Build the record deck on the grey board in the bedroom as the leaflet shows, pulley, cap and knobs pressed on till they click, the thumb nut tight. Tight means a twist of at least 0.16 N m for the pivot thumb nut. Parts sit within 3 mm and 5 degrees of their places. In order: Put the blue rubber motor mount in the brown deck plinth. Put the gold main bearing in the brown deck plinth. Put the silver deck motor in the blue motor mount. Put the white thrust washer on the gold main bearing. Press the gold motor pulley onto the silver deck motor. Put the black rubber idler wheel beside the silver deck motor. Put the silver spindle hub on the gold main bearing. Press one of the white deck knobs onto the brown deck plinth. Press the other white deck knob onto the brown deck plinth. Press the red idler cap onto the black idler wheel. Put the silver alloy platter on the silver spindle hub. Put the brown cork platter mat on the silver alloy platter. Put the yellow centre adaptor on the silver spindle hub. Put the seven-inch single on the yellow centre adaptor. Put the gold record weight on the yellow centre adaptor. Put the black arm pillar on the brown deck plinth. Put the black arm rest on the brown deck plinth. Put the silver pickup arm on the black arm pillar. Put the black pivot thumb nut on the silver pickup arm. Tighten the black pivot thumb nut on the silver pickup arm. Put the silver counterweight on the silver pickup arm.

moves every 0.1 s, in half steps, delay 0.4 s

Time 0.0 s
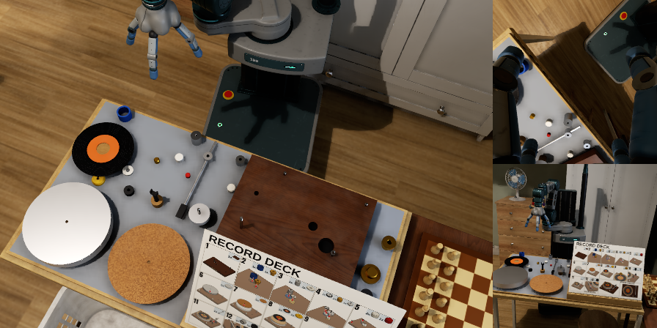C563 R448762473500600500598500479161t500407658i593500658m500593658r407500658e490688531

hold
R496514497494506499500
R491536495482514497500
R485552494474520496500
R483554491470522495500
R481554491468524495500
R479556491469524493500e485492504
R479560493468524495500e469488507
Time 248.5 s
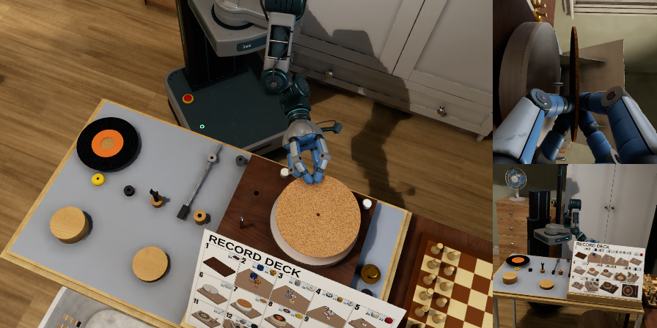C563 R544784387514505401432427487003t500491656i513500656m500513657r489500656e526719478

R500506500t499524484i468503477m497470479r528503481
R502514500t499524483i468503476m496470479r528503480
R502516500t499524483i468503476m496470479r528503480
R500514500500502500500t499524483i468503477m496470479r528503481
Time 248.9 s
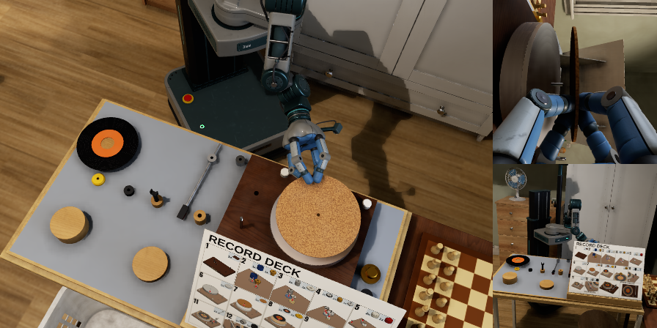C563 R544785387514505401433427487003t500491656i513500657m500513657r489500656e526719478

R498512500t499524483i468503477m496470479r528503481
R500512500t499524483i468503477m496470479r528504481
R500510500t499524483i468503477m496470479r528504481
R498508498t499524483i468503477m496470479r528504481
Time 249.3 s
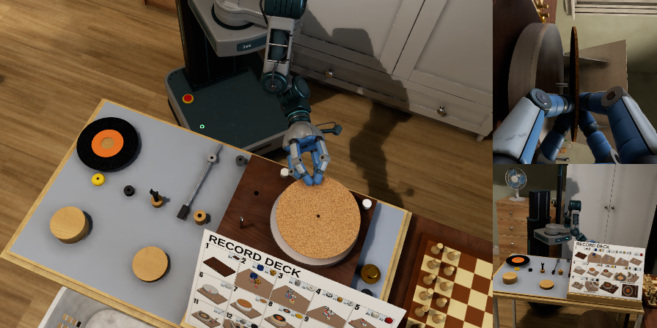C563 R544787387514505401432427487003t500491656i513500656m500513657r489500656e525722477

R500506498t499524483i468503477m496470479r528504481
Rt499524483i468503477m496470479r527504481
Rt499524483i468504477m496470479r527504481
Rt499524483i468504477m496470479r527504481
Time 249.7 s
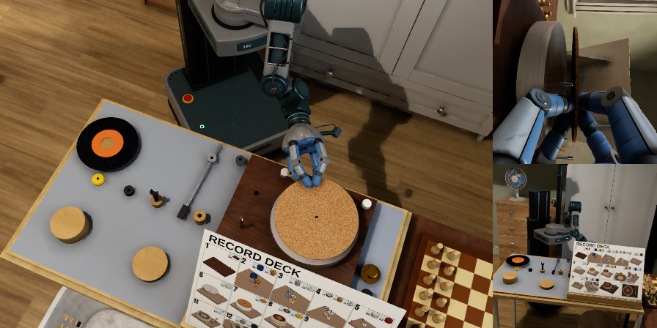C563 R544790387513505401432427488003t500491656i513500656m500513657r489500656e525724476

Rt499519488i475503484m497477485r521503487
R504498499510498498500t500507496i491501495m499492496r508501496
R505496497521498497500t500499500i501500500m500501500r499500500
R499494494524500500500t500497500i503500500m500503500r497500500
R499494496524500502500t500495500i505500500m500505500r495500500
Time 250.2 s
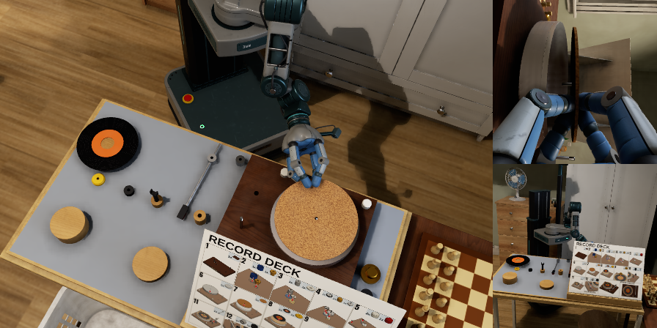C563 R544790387513505401432427487003t500491656i513500656m500513657r489500656e525725476

R497498495526502504500t500490500i508500500m500509500r491500500
R495500493528502504500t500489500i509500500m500509500r490500500
R499498494526502504500t500493500i505500500m500504500r493500500
R501498494526502504500t500493501i505500501m500505501r493500501
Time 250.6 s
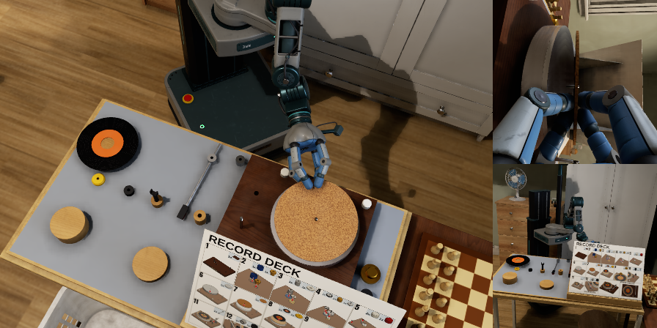C563 R545789386514518403432430477009t500488657i516500657m500515657r487500657e529715478

R501498494526502504500t500496501
R501496496526500502500t500496501i503500501m500504501r496500501
R498498502522500501500t500498500i502500500m500503500
R496498510516500502500
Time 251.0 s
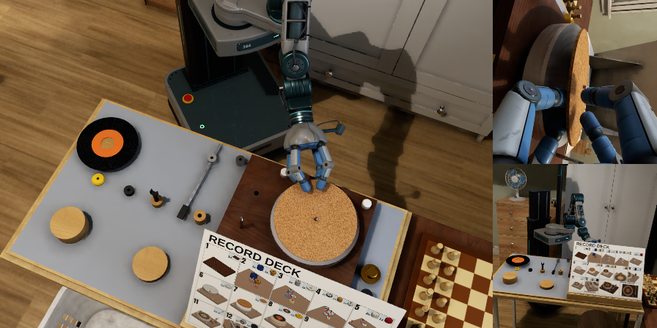C563 R544790385513534407434433467027t500477657i524500657m500523657r478500657e532709487

R497498520r499500500
R498498526
R498498528
R498500526
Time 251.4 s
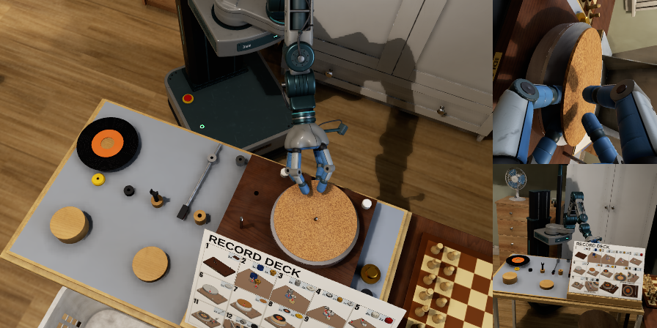C563 R544790385512551415435439455035t500473658i527500658m500527658r473500658e533706491

R500500516
R501502506502500500500
hold
hold
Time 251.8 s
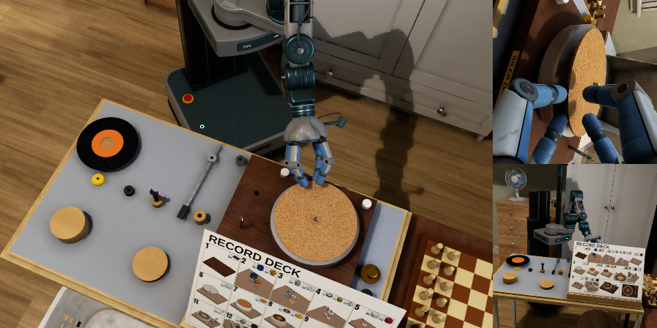C563 R543790390512553416435440454036t500473657i527500658m500527657r472500658e533704495

R496470501e499480508
R487444504502500500500
R458438522512500502500
R429454540526500504500
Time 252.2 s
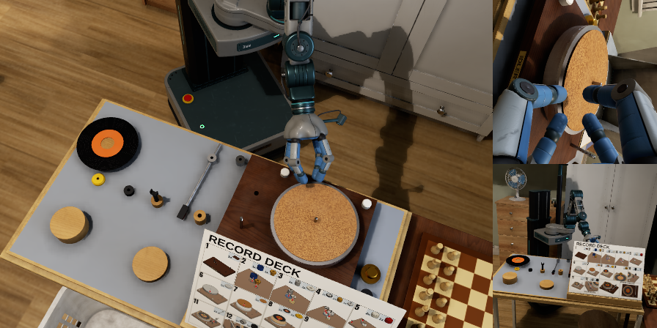C563 R543790392512553416435440453036t500473657i527500658m500527657r472500658e533703497

R410466547532500503500
R404478548534500503500
R403484550534500505500
R405486552536500506500
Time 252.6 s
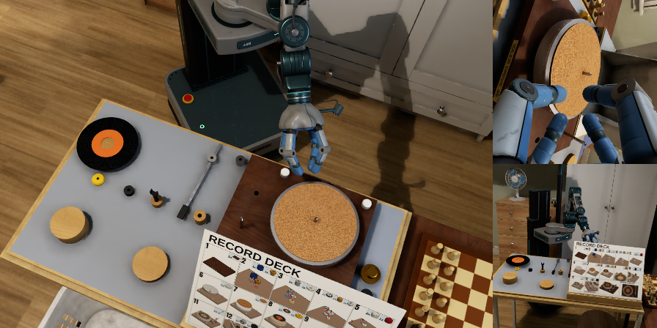C563 R540781394511556418435441451036t500473657i527500658m500527657r472500658e531698502

R405488554536500504500
R405492552536500504500
R403496550536500506500
R406498548536500506500
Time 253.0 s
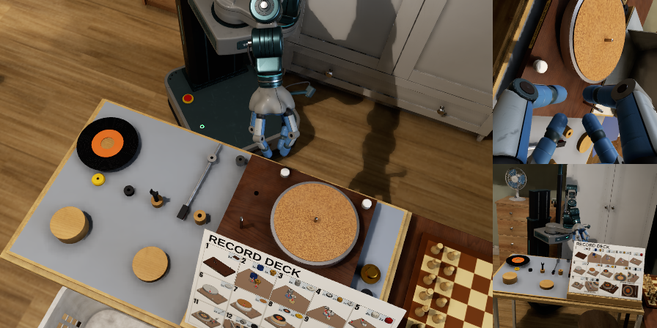C563 R520776405509573433437452439036t500473657i527500658m500527657r472500658e526695511

R403494550536500504500
R403490552536500504500
R403492550536500506500
R404494548536500506500
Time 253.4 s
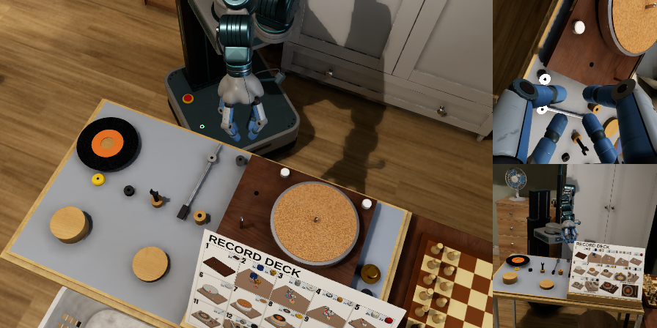C563 R498774418506589455439468428036t500473657i527500658m500527657r472500658e522695510

R402494547536500506500
R404498548534500505500
R425512541524500504500
R446522532514502502500
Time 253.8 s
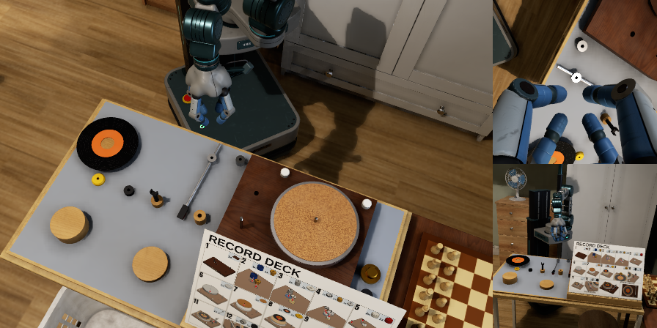C563 R481773428503597476439483422036t500473657i527500658m500527657r472500658e514695504

R471518520
hold
hold
hold
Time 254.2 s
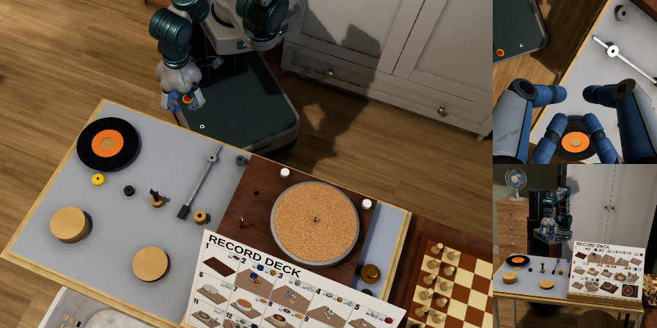C563 R462773438501600497440498420036t500473657i527500658m500527657r472500658e505696496

hold
B506500501
B516500504
B528500506
